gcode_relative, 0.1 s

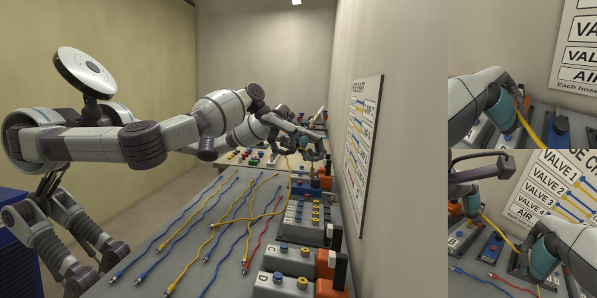R 931 133 184, 9 0 -100, 99 -9 9, 0, tips 24 47 134, 28 66 136, 9 56 78. L 1040 300 126, 26 -37 -89, -82 -57 -1, 0, tips 24 -48 133, 28 -66 136, 9 -54 92. Base. Camera 1027 -892 433, -30 93 -22, 95 32 1

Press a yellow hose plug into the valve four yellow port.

T1 G91 G1 X-3.1 Y-2.1 Z-7.7
T2 G91 G1 X-0.6 Y0.1 Z0.3 A0.0 B0.0 C0.0 S0.5
T2 M100 (thumb) 0.0 -1.0 0.1
T2 M100 (index) 1.0 3.1 -0.9
